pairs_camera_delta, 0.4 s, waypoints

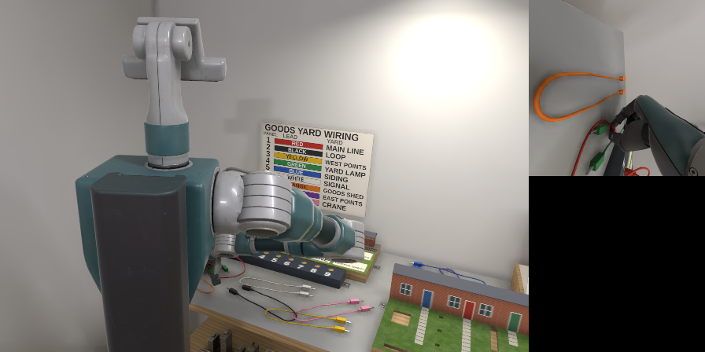R -175 276 1301, 15 46 87, -97 -9 22, 0, tips 15 38 125, 19 60 127, 6 43 72, -10 40 65, -21 39 58. Camera 675, 2 -95 -30

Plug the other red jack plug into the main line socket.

position x=+1 y=+4 z=-1 rotation rx=-0.5 ry=+0.1 rz=-0.2 thumb thumb_x=+2 thumb_y=+24 thumb_z=-9 index index_x=+2 index_y=-28 index_z=-11 middle middle_x=+0 middle_y=+0 middle_z=-4 ring ring_x=+0 ring_y=+0 ring_z=-4 little little_x=+1 little_y=+1 little_z=-4
